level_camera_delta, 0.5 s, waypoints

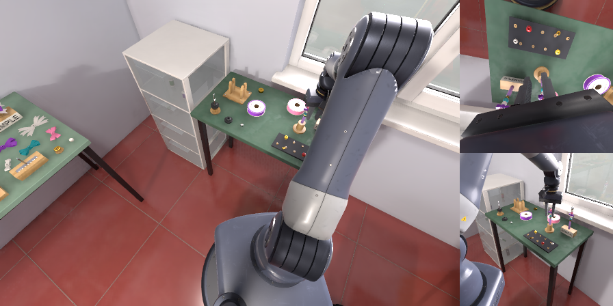R 327 605 549, 0 100 1, -100 0 6, 23. Base. Camera 755, 0 85 53, 100 0 0

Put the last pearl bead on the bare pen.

R528558438500430500500 B500500500
